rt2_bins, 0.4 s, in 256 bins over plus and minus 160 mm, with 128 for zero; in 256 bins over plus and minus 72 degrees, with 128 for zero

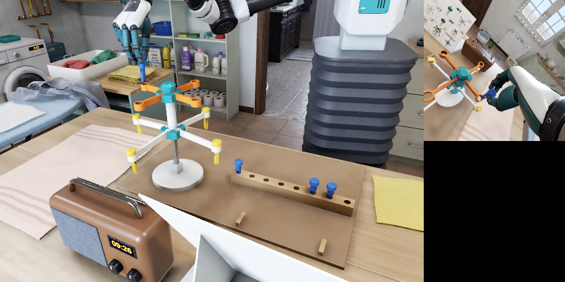R 475 -623 348, 3 -1 -100, 99 -11 3, 15, tips 15 30 125, 24 60 126, 6 60 125, -10 43 56, -22 42 51. Base. Camera 1229 -238 553, -84 -23 -49, -24 97 -4

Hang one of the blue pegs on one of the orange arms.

0 130 131 128 121 132 128 254 128 128 128 128 128 128 128 128 128 128 128 128 128 128 128 128 128 128
